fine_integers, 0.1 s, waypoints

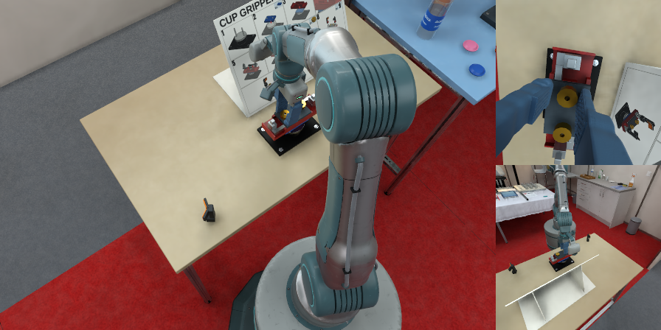R 498 -90 112, 0 0 -100, 99 13 0, 33. Base. Camera -38 217 991, 42 -16 -89, -36 -93 0
49848,-8970,11218,-20760,-23561,-10,3346,0,0,0

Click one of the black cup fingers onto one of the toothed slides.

49807,-9911,13428,-20764,-23621,54,3346,5,-1,2
